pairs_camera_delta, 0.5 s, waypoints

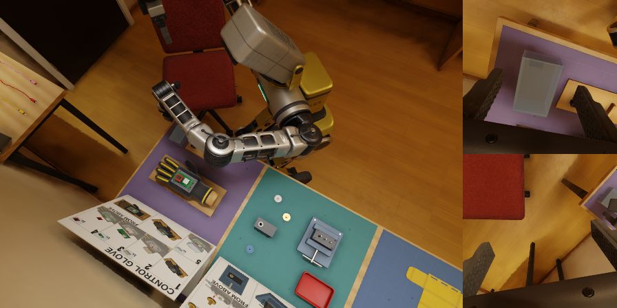R -233 -437 883, 8 36 93, 32 87 -36, 110. L -213 -135 1050, 8 36 93, 89 39 -22, 80. Base. Camera 1778, -8 -36 -93

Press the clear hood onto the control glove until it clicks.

R: position x=+0 y=+0 z=+0 | L: position x=-8 y=+42 z=+32 rotation rx=+0.0 ry=+0.0 rz=-0.1 grip=-4 | base forward=+0 left=+0 turn_left=+0.0
